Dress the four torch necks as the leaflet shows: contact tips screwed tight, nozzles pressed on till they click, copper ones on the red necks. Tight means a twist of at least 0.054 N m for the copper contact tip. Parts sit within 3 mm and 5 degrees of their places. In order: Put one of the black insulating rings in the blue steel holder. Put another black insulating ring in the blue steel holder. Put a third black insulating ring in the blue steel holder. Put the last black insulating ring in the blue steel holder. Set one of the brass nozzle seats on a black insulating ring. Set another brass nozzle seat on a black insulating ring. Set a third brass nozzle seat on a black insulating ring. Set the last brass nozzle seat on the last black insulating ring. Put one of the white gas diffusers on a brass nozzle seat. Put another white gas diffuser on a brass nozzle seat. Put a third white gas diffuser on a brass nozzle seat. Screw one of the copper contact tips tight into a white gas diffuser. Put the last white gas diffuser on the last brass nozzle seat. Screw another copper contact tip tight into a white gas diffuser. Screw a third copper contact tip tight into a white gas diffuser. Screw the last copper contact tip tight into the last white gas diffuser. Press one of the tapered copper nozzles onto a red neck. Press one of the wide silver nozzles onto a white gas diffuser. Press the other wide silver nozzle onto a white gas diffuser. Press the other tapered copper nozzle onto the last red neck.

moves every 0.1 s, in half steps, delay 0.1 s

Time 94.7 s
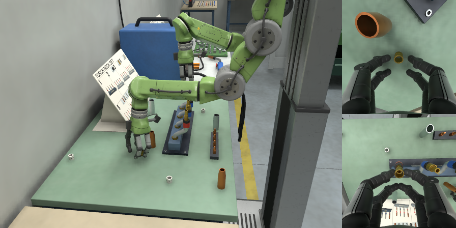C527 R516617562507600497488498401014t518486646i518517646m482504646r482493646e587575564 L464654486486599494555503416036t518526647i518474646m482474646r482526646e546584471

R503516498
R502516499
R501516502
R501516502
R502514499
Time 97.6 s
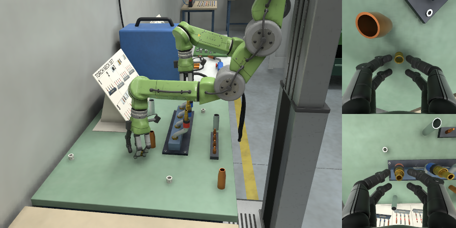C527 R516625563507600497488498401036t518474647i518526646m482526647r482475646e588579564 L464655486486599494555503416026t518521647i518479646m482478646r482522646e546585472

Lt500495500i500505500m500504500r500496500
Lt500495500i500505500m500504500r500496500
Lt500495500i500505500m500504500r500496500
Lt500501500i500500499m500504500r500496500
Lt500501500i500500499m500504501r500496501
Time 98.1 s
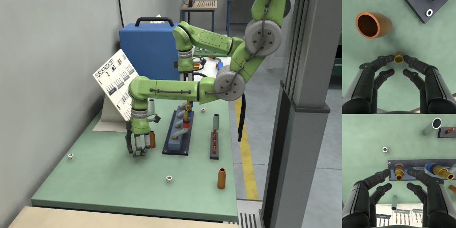C527 R516625563507600497488498401036t518474647i518526646m482526647r482475646e588579564 L464655486486599494555503416018t518516647i518482647m482483646r482516646e546584472

Lm500504500r500496500
Lm500505500r500496500
Li500499501m500506500r500495500
R502498499 L502498499m500505500r500495500
R502490499 L502490499m500505500r500495500
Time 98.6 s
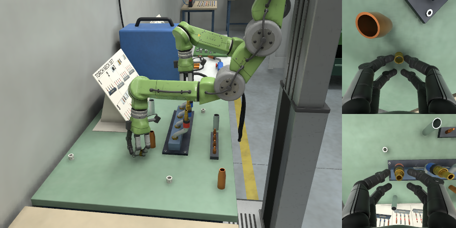C527 R516625562507600497488498401036t518474647i518526646m482526647r482475646e588579564 L464655486486599494555503416020t518517647i518481647m482490647r482510647e546585472

R503480500 L503480500m500506500r500495500
R503472500 L501474502t500498499i500502499m500501499r500499499
R502468499 L501470502t500493498i500509497m500507497r500494497
R502460499e496470501 L503464500500502500500t500497500i500503500m500503500r500497500
R501456502e496462501 L503458500t500496500i500504500m500503500
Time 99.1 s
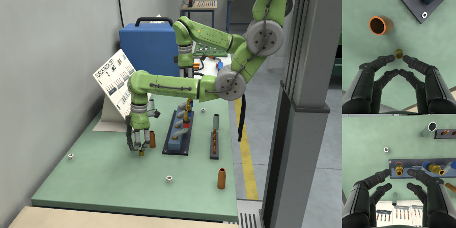C527 R516617562507600497488498401036t518474647i518526646m482526647r482475646e587574564 L464647486485599494554503416010t518512646i518486645m482494646r482507646e547584471

R491464511500502500500e484464499 L502450499500506500500t500497501i500502501m500502500
R474478523500504500500e471474501 L502446499500512500500t500496500i500504500r500497499
R462492536500506500500e460482501 L500438500500516500500t500496500i500504500
R458502549500508500500 L500432503499518498500t500495500i500505500
R475516562500508500500 L504428502499522498500t500495500i500504500
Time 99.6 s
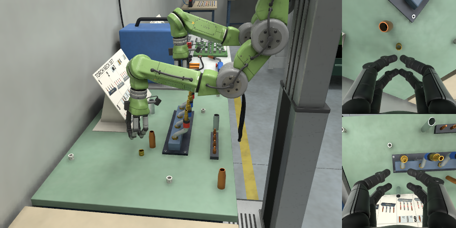C527 R508613570508600497483498401036t518474647i518526646m482526647r482475646e579568565 L464632486484599496544503410002t518507646i518490646m482493648r482507647e547581471

R493526571501510502500 L511424502500528500500i500505500
R509536572501512502500 L522422504500530500500i500505500
R519542572501514502500 L536424506499532498500t500496498i500507497m500509496r500491496
R524546573503514500500 L554434511499534498500t500491496i500513494m500515493r500485493
R524546573503514500500 L569448518499532498500t500488494i500516491m500519490r500481491
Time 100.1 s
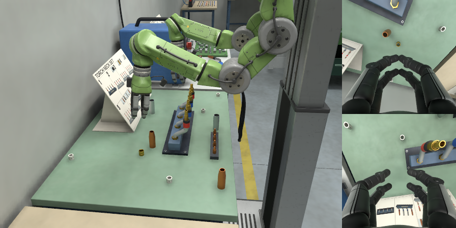C527 R509623590507600495472497404036t518474647i518526646m482526647r482475646e577573566 L472612488483599501517503402000t518505647i518493647m482494647r482506647e551578470

R526544572503516500500 L574466519499530498500t500488494i500516492r500481491
R530542572503516500500 L576482518499528498500i500516492
R540542567501514502500 L575496516500524497500
R552542561501512502500 L572502513500520497500
R565536552503512500500 L567504512499516498500
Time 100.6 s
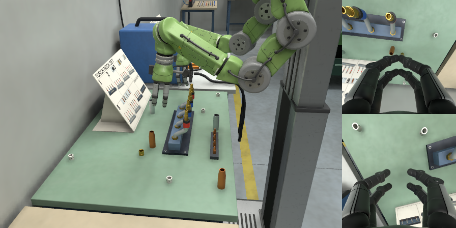C527 R518635609506600494460497409036t518474647i518526646m482526647r482475646e577576567 L492607493484599504493503400000t518504646i518493646m482494647r482505647e567577467

R576532542503510500500 L560502512500510500500
R582526533502506499500 L551500511502506499500
R582520526502504499500 L546500510
R578518521 L540502511
R574516519 L533506509
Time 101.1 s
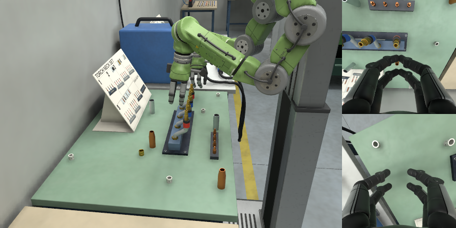C527 R539642619505600494454497411036t518474647i518526646m482526647r482475646e583578561 L506607497484599505488503401000t518504646i518493646m482494647r482505647e577577462

R567514516 L519508503
R562514515 L508510501
R555516516 L503510500
R545520512 L503510500
R532528507 L500508500
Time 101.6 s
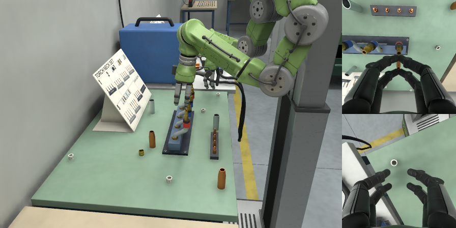C527 R554646624505600494454497411036t518474647i518526646m482526647r482475646e584578557 L508610498485599505488503401000t518504646i518493646m482494647r482505647e579578460

R519534506 L500506500
R508532504 L503504500
R503528500
R502524499 L502500499
R502520499
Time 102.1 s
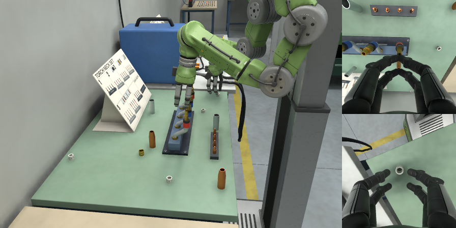C527 R557655625506600494454498411036t518474647i518526646m482526647r482475646e583580558 L509611498485599505488503401000t518504646i518493646m482494647r482505647e579578460

R500512500
R499508498 L502500499
hold
R502502499
hold
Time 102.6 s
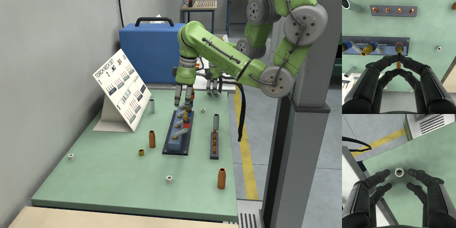C527 R557657625506600495454498411036t518474647i518526646m482526647r482475646e583580558 L509611498485599505488503401000t518504646i518493646m482494647r482505647e579578460

hold
R500500500
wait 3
L496490498t500492495i500513493m500515492r500485492
L492484496t500504499i500500498m500501497r500499497
L484486494500498500500t500517500i500486500m500485499r500515499
L474494491500496500500t500521501i500481501m500480500r500521500
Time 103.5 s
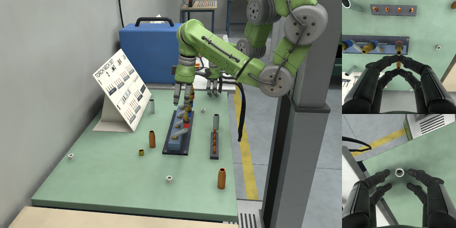C527 R557657625506600495454498411036t518474647i518526646m482526647r482475646e583580558 L507609497485599505488504401000t518507646i518493645m482493646r482506646e577577461

L465498488500492500500
L456498486498488501500
L448498485498484501500i500496500
L444500486500480500500
L440502483500476500500
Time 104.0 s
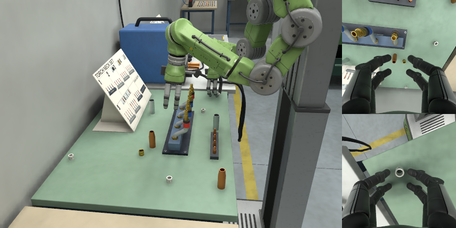C527 R557657625506600495454498411036t518474647i518526646m482526647r482475646e583580558 L495609494485599503499503400035t518526647i518475647m482474647r482526647e568578466

L437502483500474500500
L431502482500470503500
L430506480500466503500
L435520480500464500500
L441534482500464500500
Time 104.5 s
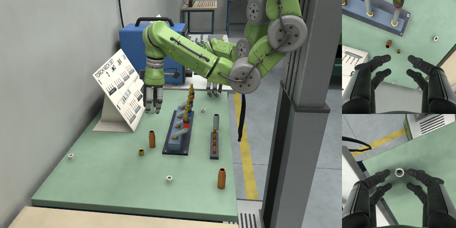C527 R557657625506600495454498411036t518474647i518526646m482526647r482475646e583580558 L477610489485599499527503404036t518526647i518474647m482474647r482526647e552578471

L450554484500466503500
L459568487500468503500
L474574491500476503500
L486576498500482503500
L496572501
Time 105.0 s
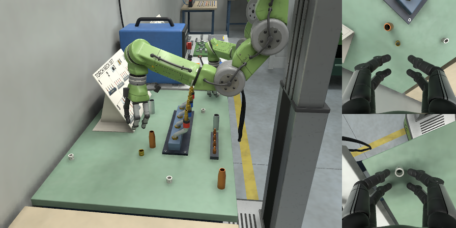C527 R557657625506600495454498411036t518474647i518526646m482526647r482475646e583580558 L464627486486599494552502415036t518526647i518474647m482474647r482526647e545582472

L501566502
L503558500
L501552502
L504548502501500502500
L504542502
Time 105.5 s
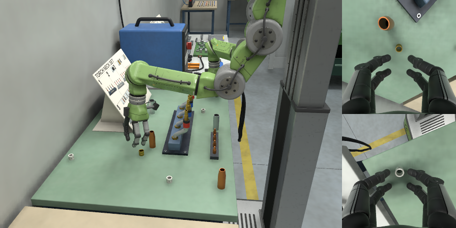C527 R557657625506600495454498411036t518474647i518526646m482526647r482475646e583580558 L464644486486599493555502416036t518526647i518474647m482474647r482526647e546584472

L504534499
L503528498
L503524498
L500518500
L500514500
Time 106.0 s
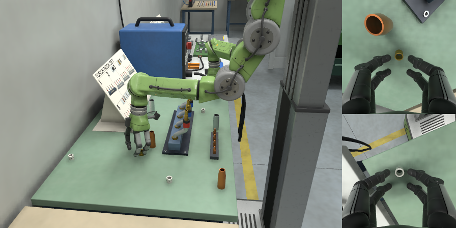C527 R557657625506600495454498411036t518474647i518526646m482526647r482475646e583580558 L464652486486599494555503416036t518526647i518474647m482474647r482526647e545584472

L502510499
L503504498
L504502499
hold
hold
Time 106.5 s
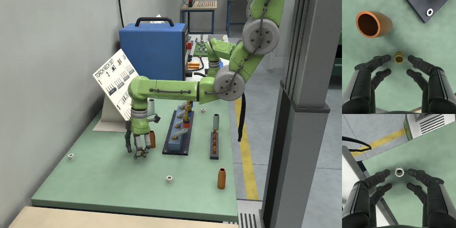C527 R557657625506600495454498411036t518474647i518526646m482526647r482475646e583580558 L464655486485599494555503416036t518526647i518474647m482474647r482526647e546585472

hold
R502500496
R503500493t500503500i500498500m500497500r500503500 Lt500496500i500503500m500503500r500497500
Rt500505500i500496500m500495500r500505500 Lt500494500i500505500m500505500r500495500
Ri500496500m500495500 Li500505500m500505500r500495500
Rt500505500i500496500m500495500r500505500 Lt500494500i500505500m500505500r500495500
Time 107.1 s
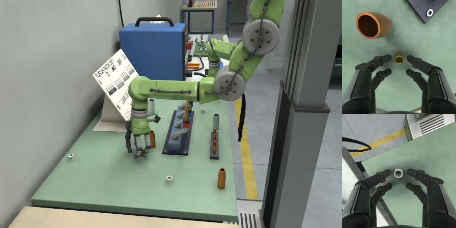C527 R557657624506600495454498411030t518478646i518524646m482523647r482478646e583580558 L464655486485599494555503416029t518522647i518477647m482477647r482523647e546585472

Rt500505500i500496500m500495500r500505500 Lt500494500i500505500m500505500r500495500
Rt500505500i500496500m500495500r500505500 Lt500494500i500505500m500505500r500495500
Rt500505500i500496500m500495500r500505500 Lt500494500i500505500m500505500r500495500
Rt500505500i500496500m500495500r500505500 Lt500499500i500501500m500505500r500495500
Rt500505500i500496500m500495500r500505500 Lm500505500r500495500
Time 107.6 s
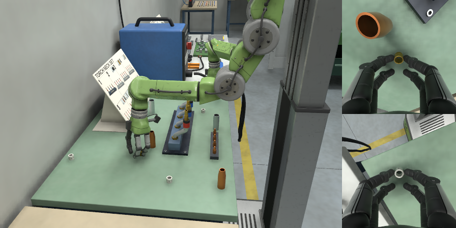C527 R557657624506600495454498411018t518485647i518518646m482516647r482484647e583580558 L464655486485599494555503416017t518515647i518482647m482484647r482516647e546585472

Rt500499500i500501500m500495500r500505500 Lt500500499m500505500r500495500
Rt500499500m500495500r500505500 Lm500506500r500495500
Rm500495500r500505500 Lm500506500r500495500
Rm500495500r500505500 Lm500506500r500495500
Rm500495500r500505500 Lm500505500r500495500
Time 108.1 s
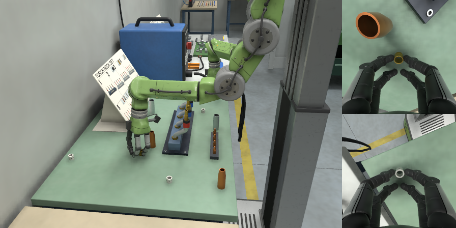C527 R557657624506600495454498411018t518485647i518519647m482509647r482491647e583580558 L464655486485599494555503416018t518516647i518482647m482492647r482509647e546585472

Rt500504499i500495499m500496498r500504498 Lt500497499i500505499m500503499r500497499
Rt500509497i500488497m500490495r500510495 Lt500493497i500511496m500508495r500492495
Rt500513495i500482494m500484492r500516492 Lt500489495i500517493m500514491r500486492
Rt500511496i500485495m500487494r500513494 Lt500488495i500517493m500515492r500485492
Rm500487494r500513494
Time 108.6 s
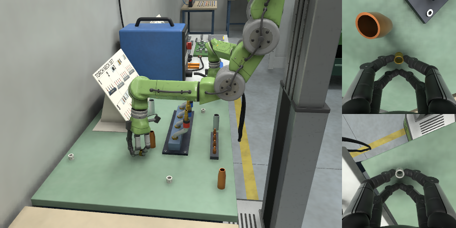C527 R557657624506600495454498411013t518487647i518517646m482506646r482495646e583580558 L464655486485599494555503416015t518515646i518484646m482495645r482506645e546585472

hold
Rt500509497i500488496m500489495r500511495
Rt500505498i500493498m500494498r500506498 L502498499
L502490499
Rm500494497r500506497 L500482500
Rm500493497 L500476500
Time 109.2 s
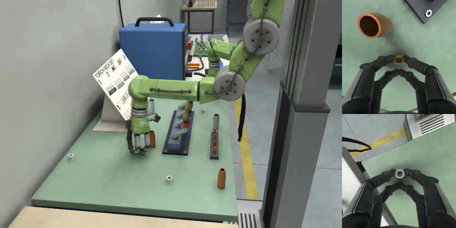C527 R557657624506600495454498411014t518487647i518517647m482506646r482494646e583580558 L464653486485599494555503416014t518514646i518484646m482495645r482506645e546585472

L502472499
L503464498500502500500
L502456499
L502450499500506500500
L502444499500512500500
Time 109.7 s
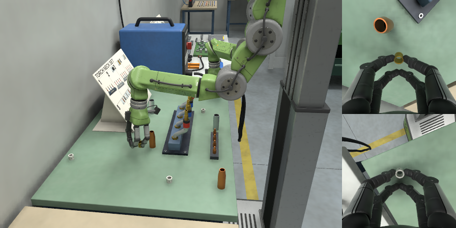C527 R557657624506600495454498411014t518487647i518517647m482506646r482494646e583580558 L464642486485599494553503415014t518514646i518484646m482495645r482506645e547584471

L502440499500516500500
L500434500500518500500
L504428499499522498500
L509420499499528498500
L523420501499530498500
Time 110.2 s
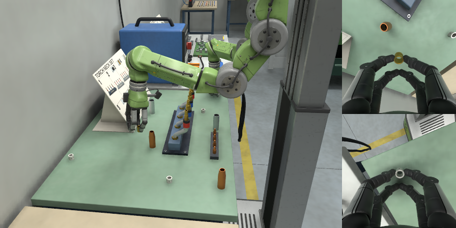C527 R557657624506600495454498411014t518487647i518517647m482506646r482494646e583580558 L465624486484599497535503406014t518514646i518484646m482495645r482506645e547581471

L539424507499532498500
L554438511499534498500
L566454515500532497500
L572474516500530497500
L575486516499528498500
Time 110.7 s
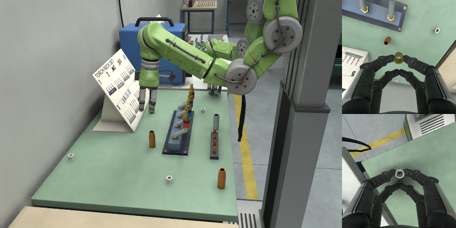C527 R557657624506600495454498411014t518487647i518517647m482506646r482494646e583580558 L480609489484599502506503400014t518514646i518484646m482495645r482506645e557579469

L575494516499524498500
L572498516502520499500
L565502516502516499500
L557502516499510498500
L552502515499506498500
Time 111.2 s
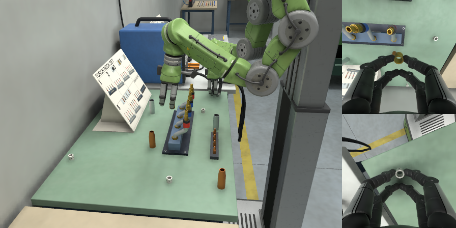C527 R557657624506600495454498411014t518487647i518517647m482506646r482494646e583580558 L498608494484599505489503401014t518514646i518484646m482495645r482506645e571579465

L547500511
L540502511
L531504510
L521508505
L511510502
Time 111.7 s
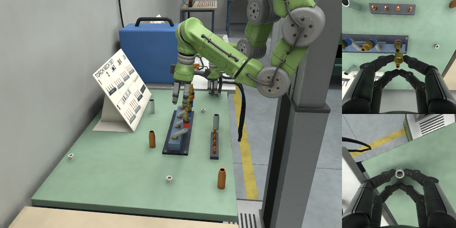C527 R557657624506600495454498411014t518487647i518517647m482506646r482494646e583580558 L508609497484599504488503401014t518514646i518484646m482495645r482506645e578579461

L506510501
L503508500
L500506500
L500504500
hold
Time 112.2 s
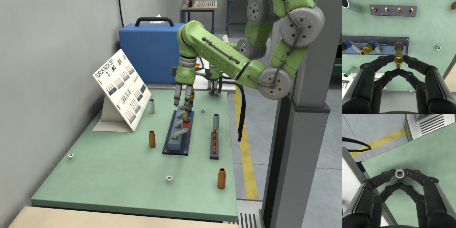C527 R557657624506600495454498411014t518487647i518517647m482506646r482494646e583580558 L508611498485599505488503401014t518514646i518484646m482495645r482506645e578580460

L502502499
hold
hold
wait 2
L500504500
L500506500
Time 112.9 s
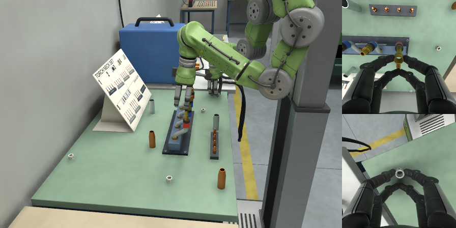C527 R557657624506600495454498411014t518487647i518517647m482506646r482494646e583580558 L508612498485599505488503401014t518514646i518484646m482495645r482506645e578580460

L500508500
L500510497
L500512497
L500514500
L500516500
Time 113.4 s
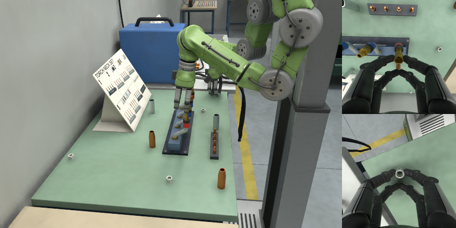C527 R557657624506600495454498411014t518487647i518517647m482506646r482494646e583580558 L508615498485599505488503401014t518514646i518484646m482495645r482506645e579581460

L500516497
L500516497
L500516497
L500514497
L500514497
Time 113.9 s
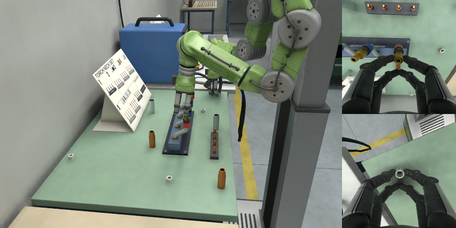C527 R557657624506600495454498411014t518487647i518517647m482506646r482494646e583580558 L508619497485599505488503401014t518514646i518484646m482495645r482506645e580582459

L500514497
L499510498
L499508498
L499508498
L499506498
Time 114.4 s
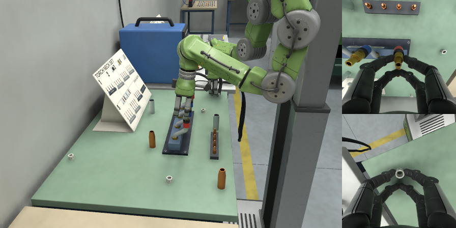C527 R557657624506600495454498411014t518487647i518517647m482506646r482494646e583580558 L508622497485599505488503401014t518514646i518484646m482495645r482506645e581582459

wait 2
Lt500495498i500509497m500507497r500493497
Lt501500500i500501500m500501500r500499500
Lt500501500i500499500m500499500r500501500
Lt500502500i500499500m500498500r500502500
L502502499t499502500i500498500r500502500
Lt500503500i500498500m500498500r500503500
Lt500508500i500491499m500487500r500513500
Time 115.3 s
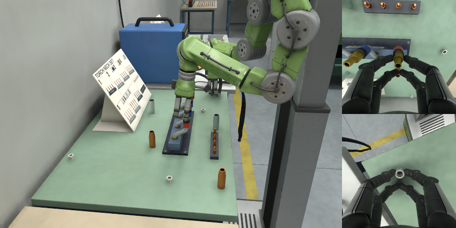C527 R557657624506600495454498411014t518487647i518517647m482506646r482494646e583580558 L508623497485599505488503401020t518517646i518481647m482493646r482509646e581582459

Lt500509500i500491499m500483500r500516500
Rt500505498i500492497 Lt500506500i500494500
Li500499501m500491501r500508501
hold
hold
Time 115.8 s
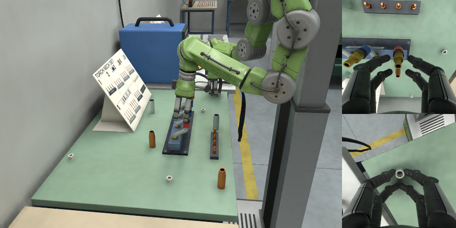C527 R557657624506600495454498411014t518487647i518517646m482506646r482494646e583580558 L508623497485599505488503401036t518525646i518473647m482476646r482524646e581582459

Li500501500m500499500
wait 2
R502490499 L500490500
R502480499 L500478500
R502474499 L502470499
R500472500 L502466499
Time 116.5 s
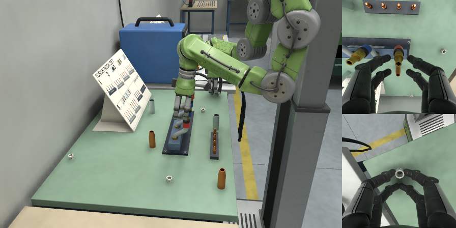C527 R557655624506600495454498411014t518487647i518517646m482506646r482494646e583580557 L508620497485599505488503401035t518525646i518474647m482475647r482525647e580582459

R497466500 L500462500
R494460499 L497462500
R481464494500500500500 L482472488
R468468488t500507497i500490496m500492496r500508496 L466486475500498497500
R453478484t500505498i500492497m500493497r500506497 L454498466500496497500
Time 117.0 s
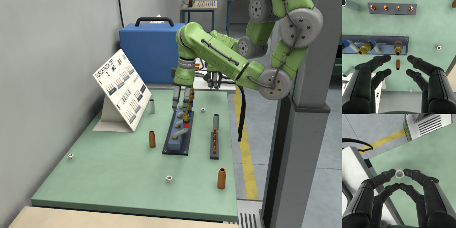C527 R554645623506600495454498411014t518487647i518517646m482506646r482494646e584578557 L505611496485599505488503401035t518525646i518474647m482475647r482525647e576580462

R444486483t500506498r500507497 L447506459499494496500
R437488483t500505498r500506497 L449514451498492494500
R431486482498498501500t500507498i500491497m500492497r500508497 L456522443498492494500
R427484480498496501500t500506498i500492497m500493497r500507497 L467530435498492494500
R425482477500494500500t500507497i500490496m500491496r500509496 L478538430498490494500
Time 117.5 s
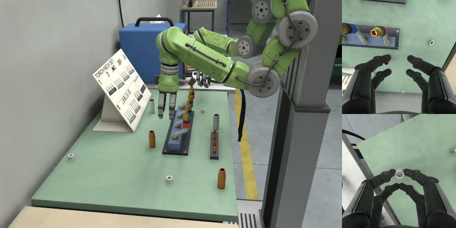C527 R537641618507600495455498411014t518487647i518517646m482506646r482494646e582578562 L492615483490599504494504400035t518525646i518474647m482475647r482525647e567580466

R425478472501490502500t500508497i500488496m500489495r500511495 L490546426498490494500
R425472469500488503500t500509496i500487495m500488494r500512494 L499550425498490494500
R431466460498488501500t500510495i500485494m500486493r500514493 L504548429498490494500
R439462450498488501500t500512495i500484493m500485492r500515492 L503546434498492494500
R450456442500488503500 L504546439498494497500
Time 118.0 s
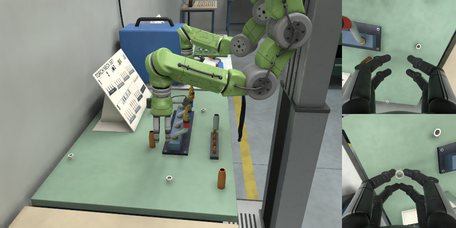C527 R517634609507600496464499407012t518488646i518516646m482505646r482494646e576577567 L490628463497600504504504400035t518525646i518474647m482475647r482525647e566583466

R462450434498488501500t500511496 L502544443
R470446428498486501500i500484494r500515493 L501542448
R473448426498486501500 L501542456
R474450428498488501500 L503544469
R475452432497488500500 L502544479
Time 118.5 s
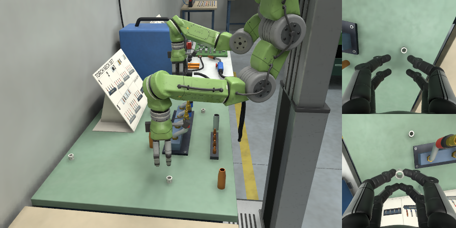C527 R507621590507600497476499403012t518488647i518516646m482505646r482494646e575573566 L490640449498600503506503400035t518525646i518474647m482475647r482525647e564585466

R476454431497488500500 L503544491
R483460427497490500500e492468496 L502540496
R495470423498490501500e504466492 L503534498
R508478421498492501500e514474493 L503526498
R518488424498494501500e518488495 L503520498
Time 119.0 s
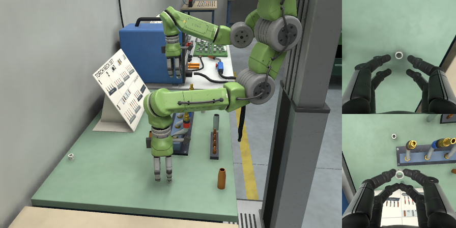C527 R503610570507600498486499401012t518488647i518516646m482505646r482494646e575565565 L491651447498600503506503400035t518525646i518474647m482475647r482525647e564586466

R521498432 L503516500
R523500438 L503512500
R522500441499500498500e514492500 L500508500
R518498446 L500506500
R519500450t500507497i500490497m500490496r500510496
